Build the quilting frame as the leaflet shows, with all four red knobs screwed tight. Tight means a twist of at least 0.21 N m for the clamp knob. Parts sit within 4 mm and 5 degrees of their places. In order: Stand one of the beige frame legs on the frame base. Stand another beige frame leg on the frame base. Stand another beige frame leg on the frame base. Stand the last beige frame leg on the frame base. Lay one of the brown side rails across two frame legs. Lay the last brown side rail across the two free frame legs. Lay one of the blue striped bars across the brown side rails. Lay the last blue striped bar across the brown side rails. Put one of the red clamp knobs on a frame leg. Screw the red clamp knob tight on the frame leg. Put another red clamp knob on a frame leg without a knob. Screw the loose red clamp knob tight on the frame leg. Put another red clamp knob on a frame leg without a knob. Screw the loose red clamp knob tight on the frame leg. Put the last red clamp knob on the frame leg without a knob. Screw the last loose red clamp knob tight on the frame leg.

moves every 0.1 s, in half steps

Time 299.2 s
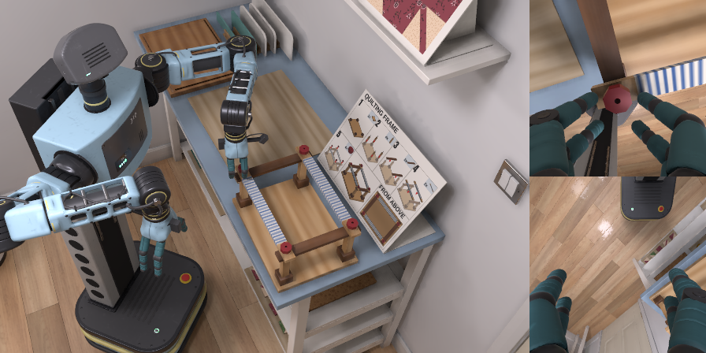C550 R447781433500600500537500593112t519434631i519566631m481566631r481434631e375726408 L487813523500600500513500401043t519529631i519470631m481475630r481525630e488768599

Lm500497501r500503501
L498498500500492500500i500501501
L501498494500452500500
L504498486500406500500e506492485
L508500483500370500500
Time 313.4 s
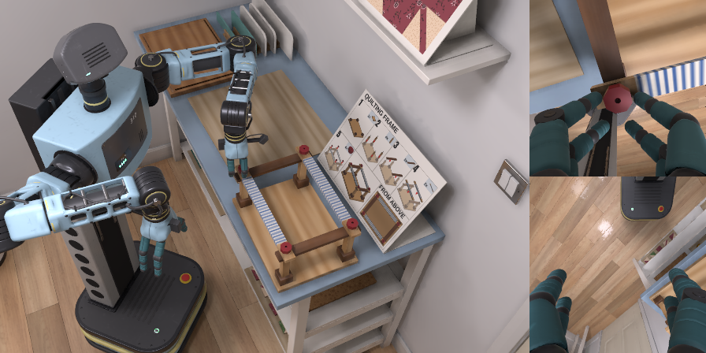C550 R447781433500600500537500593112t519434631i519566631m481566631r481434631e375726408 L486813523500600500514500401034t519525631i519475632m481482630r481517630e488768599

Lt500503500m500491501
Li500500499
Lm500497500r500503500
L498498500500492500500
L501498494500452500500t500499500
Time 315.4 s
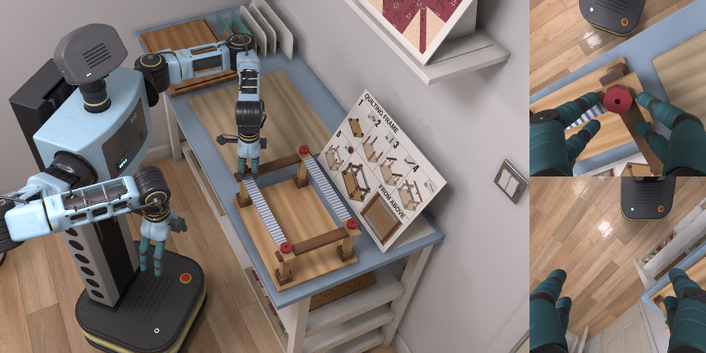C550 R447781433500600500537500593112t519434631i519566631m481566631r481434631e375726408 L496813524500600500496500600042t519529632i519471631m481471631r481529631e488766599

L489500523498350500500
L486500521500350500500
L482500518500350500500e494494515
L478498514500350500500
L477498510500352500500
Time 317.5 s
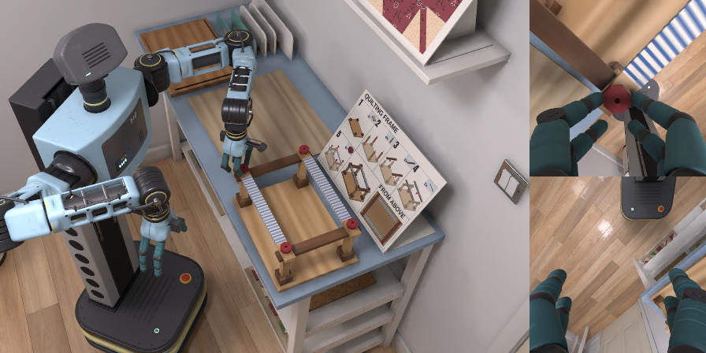C550 R447781433500600500537500593112t519434631i519566631m481566631r481434631e375726408 L487814525500600499461500408026t519521631i519478631m481481631r481519630e487765602

Lt500470484i500544472m500541473r500459473
L500500504500524498500t500469483i500544470m500534475r500466475
L503498510500568498500t500469484m500527481r500473481
L508498515500608498500t499471485i500543472m500525482r500475482
L514498516500630500500t499472486i500542473m500524483r500476483
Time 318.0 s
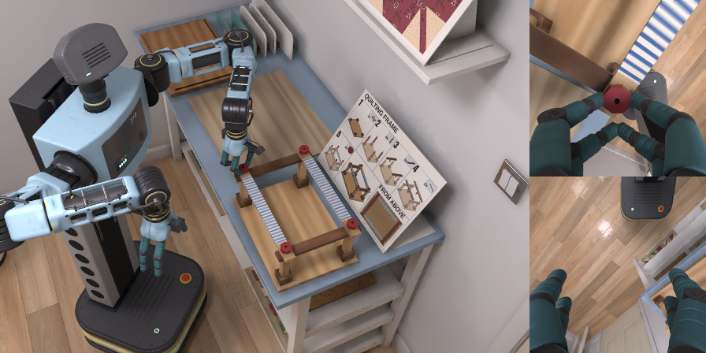C550 R447781433500600500537500593112t519434631i519566631m481566631r481434631e375726408 L487814526500600500443500418022t519518629i519480630m481495625r481505625e487766603

L517498512500636500500t500472487i500541475m500523484r500476484
L519498508500638500500t500473487i500540476m500523485r500477485e499498506
L520498504500638500500t500474488m500522486r500478486e500496502
L522498500500640500500i500539477e502496498
L521498496500640498500i500539478m500521486r500479487e503498494
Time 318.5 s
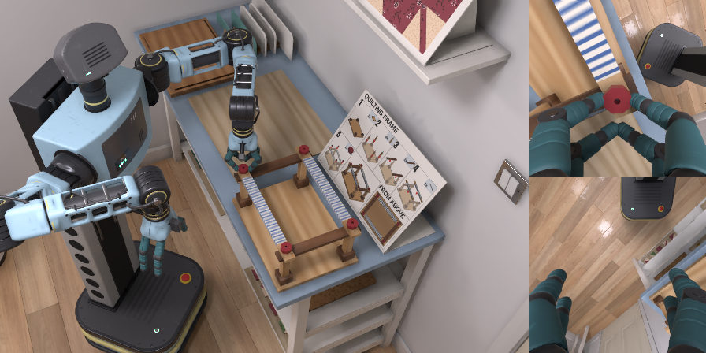C550 R447781433500600500537500593112t519434631i519566631m481566631r481434631e375726408 L492814528500600500401500513023t518519630i519480630m481495626r481505625e486766604

L519498490500640498500t500475489i500538479
L515498488500638498500m500520487r500480487
L514498483500638500500t500476489i500537479
L508498481500638500500i500536480m500519488r500481488
L504498478500640500500
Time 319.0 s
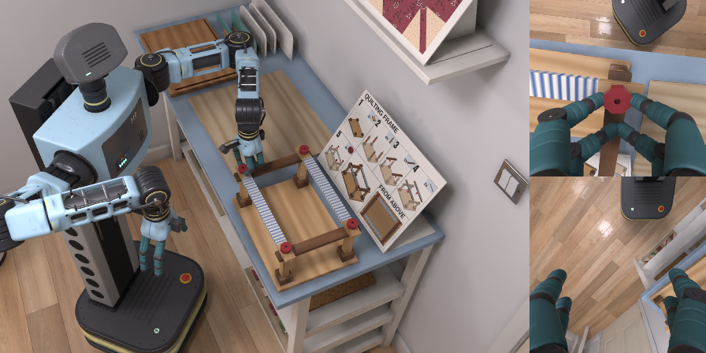C550 R447781433500600500537500593112t519434631i519566631m481566631r481434631e375726408 L495814526500600500450500586023t518519630i519480630m481495626r481505626e487767601

L500498478500638500500t500477490m500518488e510496479
L496498477500638500500
L490498479500638498500m500518489r500482489
L486498480500640498500i499536481
L482498482500640500500
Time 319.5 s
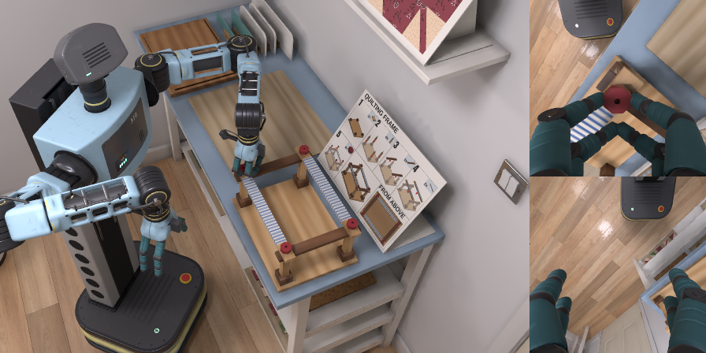C550 R447781433500600500537500593112t519434631i519566631m481566631r481434631e375726408 L496814521500600500546500589023t518519630i519480630m481495626r481505626e489767597

L479498486500638500500e505498487
L477498489500638500500
L476498495500638500500
L480498498500614500500
L486498500500572500500i499535481
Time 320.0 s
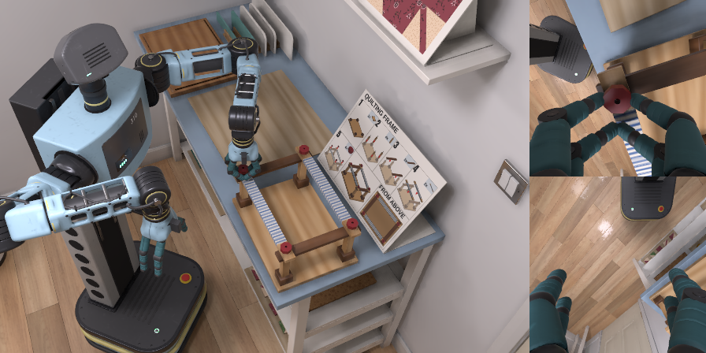C550 R447781433500600500537500593112t519434631i519566631m481566631r481434631e375726408 L491814519500600500600500500023t518519630i519480630m481495626r481505626e490767595

hold
hold
hold
hold
hold
L489498505500548500500
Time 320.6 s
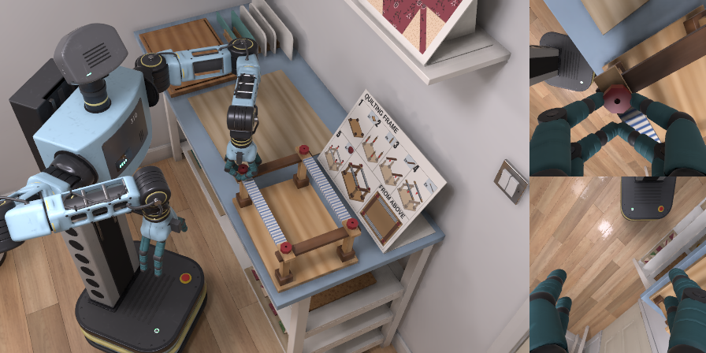C550 R447781433500600500537500593112t519434631i519566631m481566631r481434631e375726408 L491814519500600500599500486023t518519630i519480630m481495626r481505626e490767595

L483498508500598500500t500478491i499535481m500517489r500483489e499496506
L479498512500638500500i499535481
L478498516500648498500i499535481
L484498520500652498500i499535482r500483490
L488498521500644500500i499535482e494498519
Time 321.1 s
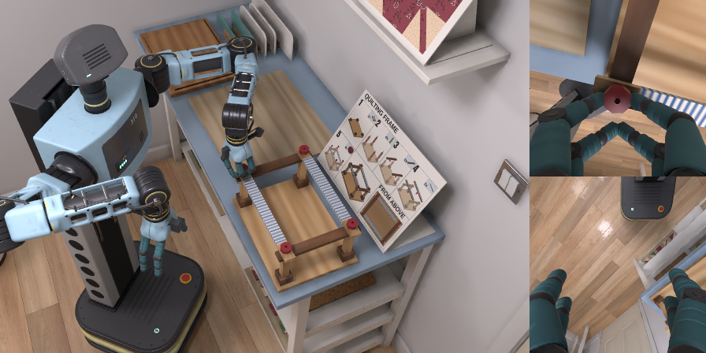C550 R447781433500600500537500593112t519434631i519566631m481566631r481434631e375726408 L487814521500600500553499415023t518519630i519480630m481495626r481505626e489768597

Re502498498 L492498517500604500500i499534482m500517490e494498515
Li498534482
Li498534482
Li498534482m500516490r500484490
Li498534482
Li498534482
Lt500489497i499518493m500508496r500492496
Lt500499500i500499500m500501500r500499500
Lt500502500i500498500m500498500r500502500
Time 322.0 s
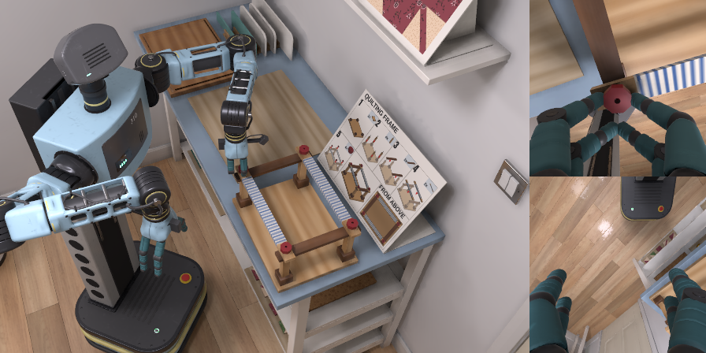C550 R447781433500600500537500593112t519434631i519566631m481566631r481434631e375726408 L487814523500600500510500401025t518520630i519479631m481494626r481506626e488767599

Lt500504500i500496500m500496500r500504500
Lt500509500i500492500m500486502r500514502
Lt500510500i500491500m500483503r500517503
Lt500505500i500496500m500484503r500516503
Lm500488503r500511503
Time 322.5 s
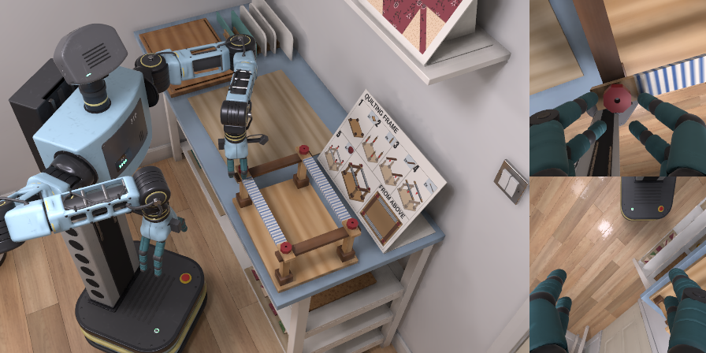C550 R447781433500600500537500593112t519434631i519566631m481566631r481434631e375726408 L486814523500600500510500401043t518530630i519470631m481479629r481521629e488767599

Lr500507502
hold
L498500498500476500500
L501498490500434500500m500498500r500502500
L506498485500394500500
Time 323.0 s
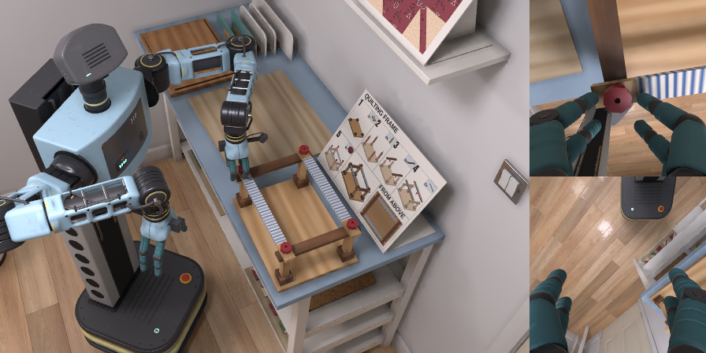C550 R447781433500600500537500593112t519434631i519566631m481566631r481434631e375726408 L487814522500600500531500405042t518529630i519471631m481472631r481528631e488767598

L508498483500372500500m500499500
L512500483500364500500e508494483
L515500488500362500500
L517498492500362500500
L519498496498362500500
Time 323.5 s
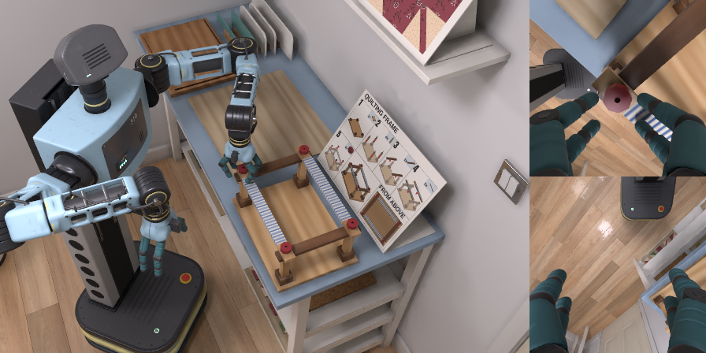C550 R447781433500600500537500593112t519434631i519566631m481566631r481434631e375726408 L490814519500600500596500473042t518529630i519471631m481471631r481529631e490767595

L520498500498362500500
L520500504500362500500
L519500508500362500500e500494504
L517500512500362500500
L514498516500362500500
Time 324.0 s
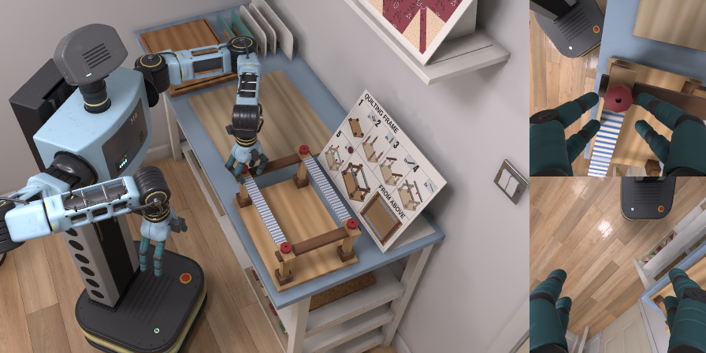C550 R447781433500600500537500593112t519434631i519566631m481566631r481434631e375726408 L494814519500600500580500560042t518529630i519471631m481471631r481529631e490767596

L512498519500362500500
L508498521500362500500
L504500523500362500500e494494521
L499500524498362500500
L495500524498362500500
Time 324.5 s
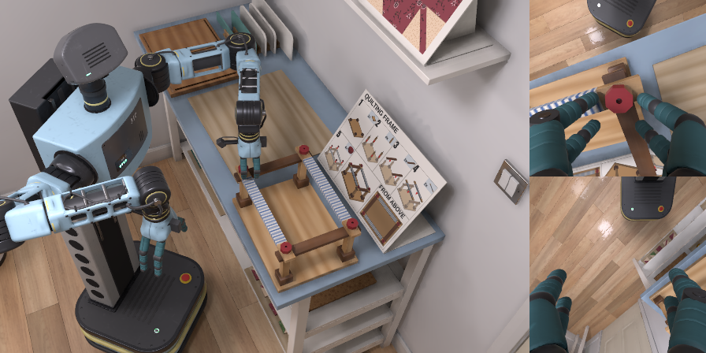C550 R447781433500600500537500593112t519434631i519566631m481566631r481434631e375726408 L496814524500600500482500598042t518529630i519471631m481471631r481529631e488766599

L489500523500362500500
L486500521500364500500
L486498515500386500500
L491498509500430500500
hold
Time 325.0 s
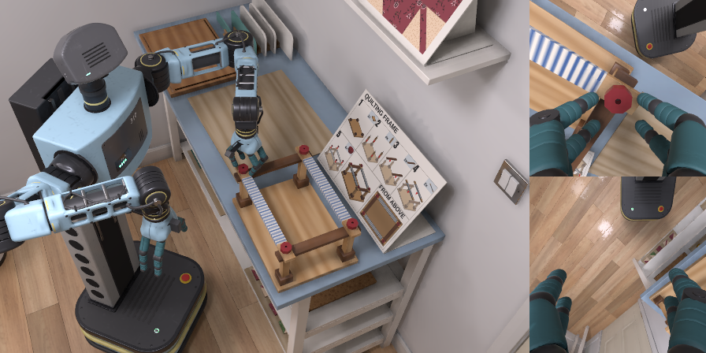C550 R447781433500600500537500593112t519434631i519566631m481566631r481434631e375726408 L494814527501600500417501556042t518529630i519471631m481471631r481529631e486767603

hold
hold
hold
L500500500500508500500t500489500i500511500m500512500r500489500
L500500500500514502500i500512500
Lt500492500i500508500m500508500r500492500
